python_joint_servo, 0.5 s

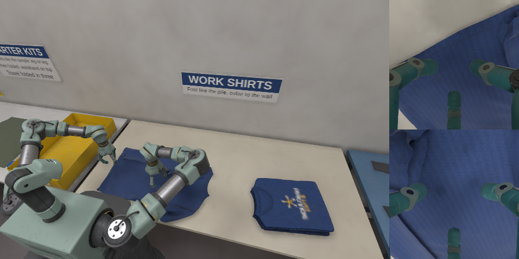R joints 99 34 -107 117 -115 90 112, 434 -131 89, 0 0 -100, -55 84 0, 72, tips 0 -44 146, 38 22 147, -38 22 146. L joints 110 36 -125 103 -100 76 43, 499 208 88, 0 0 -100, 100 9 0, 44, tips 0 30 146, 26 -15 146, -26 -15 146. Torso joints 327. Base. Camera -144 -549 1045, 72 22 -66, 25 -97 -4
right.servo_j([1.734, 0.588, -1.867, 2.037, -2.013, 1.577, 1.950])
right.gripper.move(0.072)
right.move_thumb(0.000, -0.044, 0.146)
right.move_index(0.038, 0.022, 0.147)
right.move_middle(-0.038, 0.022, 0.146)
left.servo_j([1.922, 0.629, -2.184, 1.804, -1.746, 1.326, 0.759])
left.gripper.move(0.044)
left.move_thumb(0.000, 0.030, 0.146)
left.move_index(0.026, -0.015, 0.146)
left.move_middle(-0.026, -0.015, 0.146)
torso.move(0.327)
base.move(0.000, 0.000, 0.000)

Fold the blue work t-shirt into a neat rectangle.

right.servo_j([1.728, 0.581, -1.870, 2.011, -2.006, 1.575, 1.931])
right.move_thumb(0.000, -0.044, 0.147)
right.move_middle(-0.038, 0.022, 0.147)
left.servo_j([1.911, 0.621, -2.184, 1.776, -1.736, 1.326, 0.736])
left.move_index(0.026, -0.016, 0.146)
base.move(-0.075, -0.009, -0.001)
